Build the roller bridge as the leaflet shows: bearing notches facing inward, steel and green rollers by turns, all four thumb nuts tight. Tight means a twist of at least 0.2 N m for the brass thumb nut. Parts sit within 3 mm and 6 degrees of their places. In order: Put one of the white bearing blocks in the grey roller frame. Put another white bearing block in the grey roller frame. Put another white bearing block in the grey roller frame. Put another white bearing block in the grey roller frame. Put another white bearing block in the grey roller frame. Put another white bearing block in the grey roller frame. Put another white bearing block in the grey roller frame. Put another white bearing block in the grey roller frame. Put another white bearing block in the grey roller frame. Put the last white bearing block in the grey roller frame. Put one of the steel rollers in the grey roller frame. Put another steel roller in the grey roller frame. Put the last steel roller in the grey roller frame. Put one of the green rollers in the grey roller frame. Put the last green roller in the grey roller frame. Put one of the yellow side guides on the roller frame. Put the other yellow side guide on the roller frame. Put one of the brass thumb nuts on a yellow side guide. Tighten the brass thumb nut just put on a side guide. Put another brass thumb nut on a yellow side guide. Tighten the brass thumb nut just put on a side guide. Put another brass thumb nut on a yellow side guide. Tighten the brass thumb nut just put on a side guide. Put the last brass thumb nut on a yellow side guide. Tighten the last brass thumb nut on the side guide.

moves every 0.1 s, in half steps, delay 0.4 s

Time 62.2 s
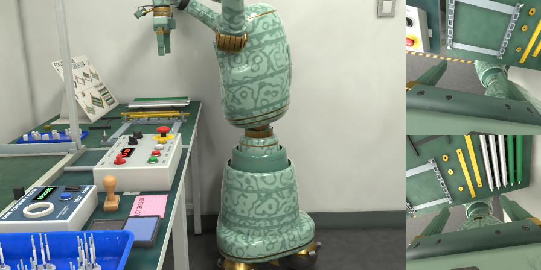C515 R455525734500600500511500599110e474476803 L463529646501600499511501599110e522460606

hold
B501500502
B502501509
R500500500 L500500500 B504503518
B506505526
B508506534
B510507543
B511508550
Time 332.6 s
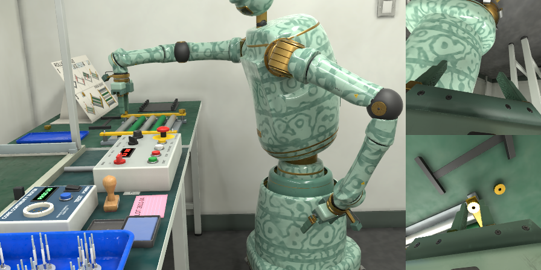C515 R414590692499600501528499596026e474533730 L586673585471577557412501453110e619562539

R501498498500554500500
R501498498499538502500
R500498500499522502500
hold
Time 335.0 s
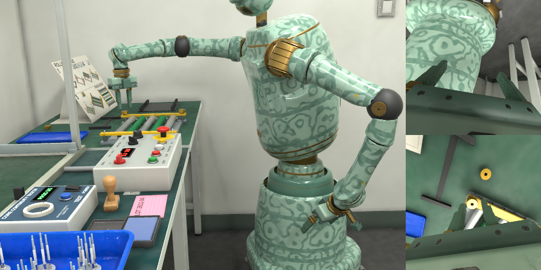C515 R415584694500600500580500560034e475527731 L586673585471577557412501453110e619562539

R500530512
R502518501500498500500
hold
hold
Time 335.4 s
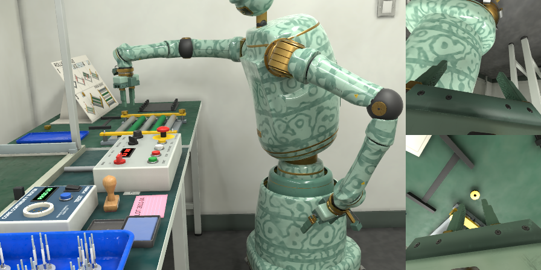C515 R416587709500600500557500582036e479529741 L587673585471577557412501453110e619562539

R500500500
R500502500
R503512499
R503522499
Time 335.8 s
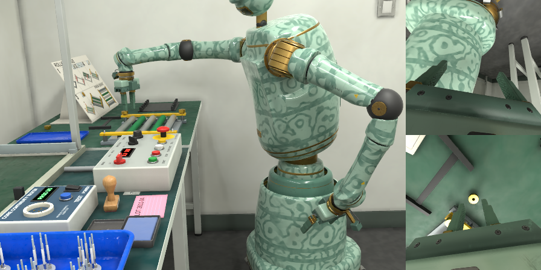C515 R416590709500600500555500584036e480532742 L587673585471577557412501453110e619562539

R503524499
R503524499
R501526498
R500526500
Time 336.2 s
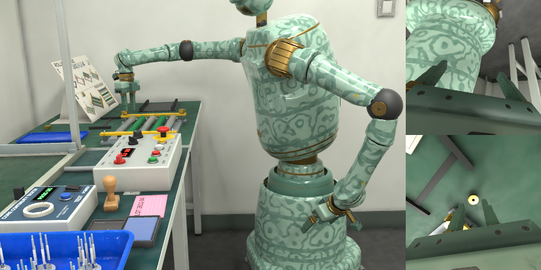C515 R416591709500600500555500584036e480532742 L587673585471577557412501453110e619562539

R500518500
R502510501
R502504501
hold
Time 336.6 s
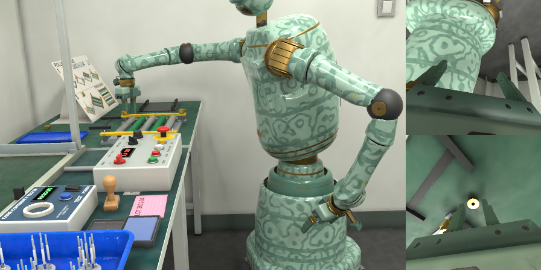C515 R416598709500600500555500584036e480535742 L586673585471577557412501453110e619562539

hold
R500498500500500500481
hold
hold
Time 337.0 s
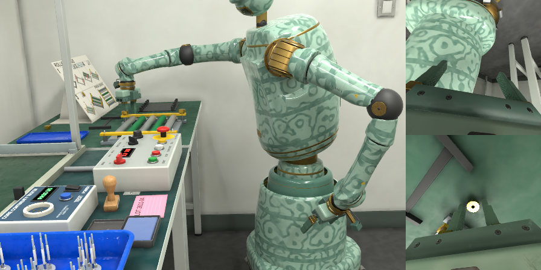C515 R417600709500600500555500584036e480537742 L586673585471577557412501453110e619562539

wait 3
R503488499
R503474499
R500452500
R501434498
